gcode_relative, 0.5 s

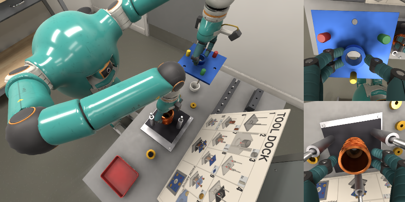R 522 0 129, 0 1 -100, 10 99 1, 62, tips 0 -40 145, 12 39 146, -12 39 146. L 520 201 258, 0 0 -100, 0 -100 0, 34, tips 0 26 144, 12 -26 147, -12 -25 146. Base. Camera 626 -185 634, -32 34 -88, 79 61 -6

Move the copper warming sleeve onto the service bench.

T1 G91 G1 X0.0 Y0.0 Z0.0 A0.0 B0.0 C0.0 S45.8
T1 M100 (thumb) 0.0 9.3 0.0
T1 M100 (index) 0.0 -9.5 0.2
T1 M100 (middle) 0.0 -9.5 0.2
T2 G91 G1 X0.0 Y0.0 Z0.0 A0.0 B0.0 C0.0 S18.8
